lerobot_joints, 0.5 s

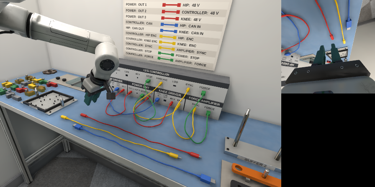R joints -81 82 114 120 -46 -91 -128, 644 238 88, 8 49 -87, -99 15 -1, 23. Torso joints 529. Base. Camera 218 -197 407, 81 39 -44, 46 -89 4
{"j1.pos": -80.9, "j2.pos": 82.1, "j3.pos": 114.3, "j4.pos": 120.1, "j5.pos": -45.8, "j6.pos": -91.4, "j7.pos": -128.4, "grip.pos": 24, "t1.pos": 528.8, "forward.pos": 0.0, "left.pos": 0.0, "turn_left.pos": 0.0}

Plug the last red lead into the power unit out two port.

{"j1.pos": -83.5, "j2.pos": 79.8, "j3.pos": 115.4, "j4.pos": 114.8, "j5.pos": -45.9, "j6.pos": -91.6, "j7.pos": -131.9, "grip.pos": 24, "t1.pos": 528.9, "forward.pos": 0.2, "left.pos": -0.1, "turn_left.pos": 0.0}
